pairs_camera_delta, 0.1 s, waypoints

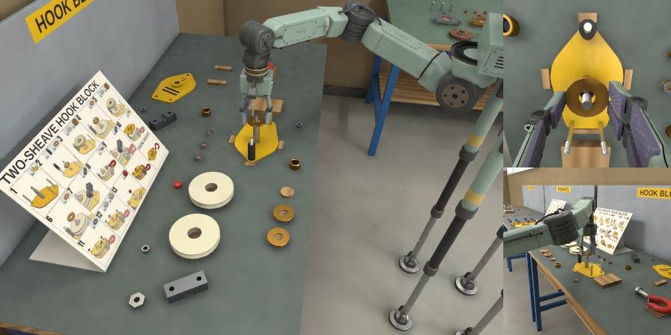R 14 -149 1131, 0 73 68, -98 -12 13, 52. Base. Camera 1603, 0 -73 -68

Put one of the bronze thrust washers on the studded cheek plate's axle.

position x=+0 y=+4 z=+1 rotation rx=+0.0 ry=+0.0 rz=-0.1 grip=-14
